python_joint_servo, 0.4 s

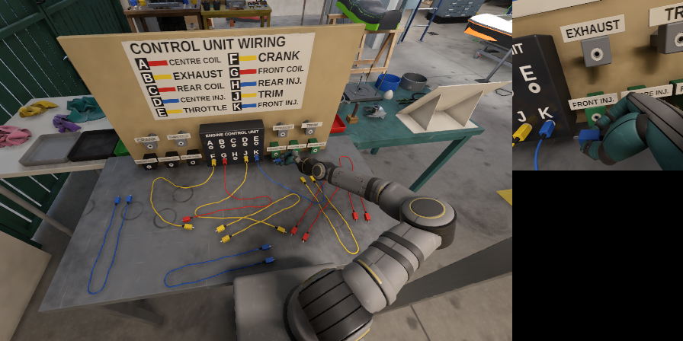R joints 72 76 66 102 -53 1 39, 596 -32 79, 30 76 -57, 93 -36 1, 4, tips 13 27 104, 13 50 105, 6 37 55. Torso joints 587. Base. Head -8 49. Camera 17 146 707, 65 -9 -75, -14 -99 0
arm.servo_j([1.254, 1.332, 1.151, 1.787, -0.925, 0.021, 0.679])
arm.gripper.move(0.004)
arm.move_thumb(0.013, 0.027, 0.104)
arm.move_index(0.013, 0.050, 0.105)
arm.move_middle(0.006, 0.037, 0.055)
torso.move(0.587)
base.move(0.000, 0.000, 0.000)
head.move(-0.141, 0.855)

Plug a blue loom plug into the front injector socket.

arm.servo_j([1.179, 0.662, 0.937, 2.154, -0.432, -0.374, 0.879])
arm.gripper.move(0.000)
arm.move_thumb(0.016, 0.051, 0.094)
arm.move_index(0.018, 0.027, 0.094)
arm.move_middle(0.006, 0.038, 0.053)
